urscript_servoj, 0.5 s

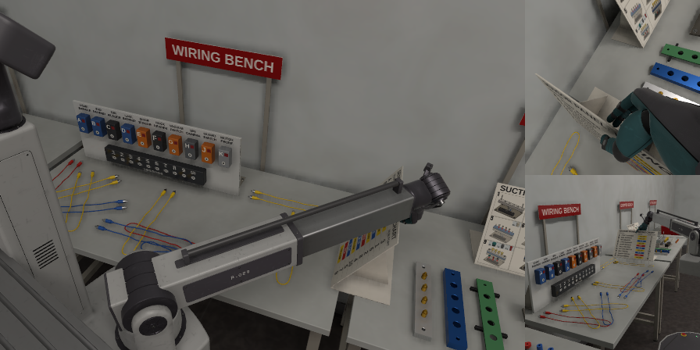R joints 31 96 306 29 -83 49, 825 -299 234, 21 81 -55, 44 -58 -69, 23, tips 15 27 121, 20 65 123, 5 65 122, -12 68 120, -27 74 108. Torso joints 680. Base. Camera -271 -493 1047, 68 45 -58, 59 -81 6
servoj([0.5346, 1.6777, 0.306, 0.5002, -1.4452, 0.8557])
rq_move(192)
set_thumb([0.015, 0.027, 0.121])
set_index([0.020, 0.065, 0.123])
set_middle([0.005, 0.065, 0.122])
set_ring([-0.012, 0.068, 0.120])
set_little([-0.027, 0.074, 0.108])
set_torso([0.680])
set_base([0.000, 0.000, 0.0000])

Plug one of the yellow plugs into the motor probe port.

rq_move(164)
set_thumb([0.015, 0.024, 0.122])
set_index([0.021, 0.072, 0.123])
set_middle([0.004, 0.071, 0.123])
set_ring([-0.012, 0.072, 0.119])
set_little([-0.028, 0.075, 0.108])
